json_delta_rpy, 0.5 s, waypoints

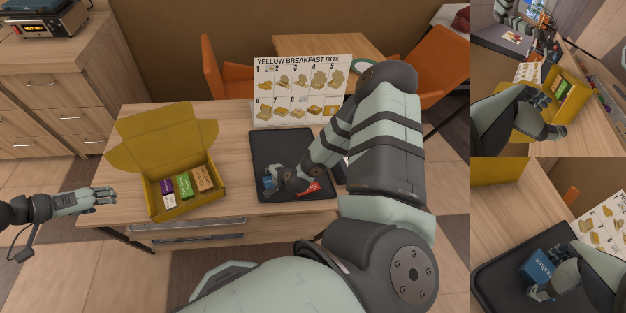R 375 -308 761, 0 0 -100, 98 -20 0, 60, tips 13 3 105, 18 76 106, 3 76 106, -11 76 102. L 450 220 913, 26 -16 -95, 0 99 -17, 48, tips 13 -9 105, 18 -69 105, 3 -70 105, -10 -70 102. Base. Head -25 55. Camera 119 -30 1430, 52 -24 -82, -42 -91 0

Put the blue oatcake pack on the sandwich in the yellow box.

{"right": {"position": {"x": -0.5, "y": -0.2, "z": 0.4}, "rotation": {"roll": -0.1, "pitch": 0.0, "yaw": 0.5}, "grip": 0.40, "thumb": {"thumb_x": 1.1, "thumb_y": 25.2, "thumb_z": -2.9}, "index": {"index_x": 0.0, "index_y": -14.9, "index_z": -0.8}, "middle": {"middle_x": 0.0, "middle_y": -10.4, "middle_z": -1.5}, "ring": {"ring_x": 0.0, "ring_y": -8.7, "ring_z": 0.0}}, "left": {"position": {"x": 0.0, "y": 0.7, "z": -0.2}, "thumb": {"thumb_x": 0.1, "thumb_y": 0.3, "thumb_z": 0.0}, "index": {"index_x": 0.0, "index_y": -0.2, "index_z": 0.0}, "middle": {"middle_x": 0.0, "middle_y": -0.1, "middle_z": 0.0}, "ring": {"ring_x": 0.0, "ring_y": -0.1, "ring_z": 0.0}}, "base": {"forward": -0.1, "left": -0.4, "turn_left": 0.0}}
